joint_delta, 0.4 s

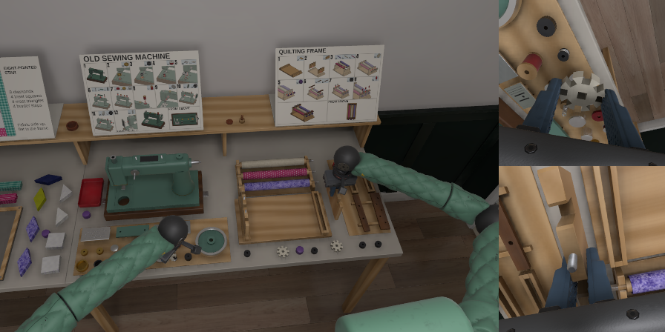R joints 75 42 -79 104 -102 94 -120, 773 -163 125, 0 -1 -100, 0 100 -1, 12. L joints 84 81 -94 130 -110 85 -78, 577 460 126, 13 17 -98, -79 62 0, 44. Torso joints 631. Base. Camera -58 310 1391, 61 -10 -78, -11 -99 4

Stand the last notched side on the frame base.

R493470495526492503554488 L500500500501500501501490
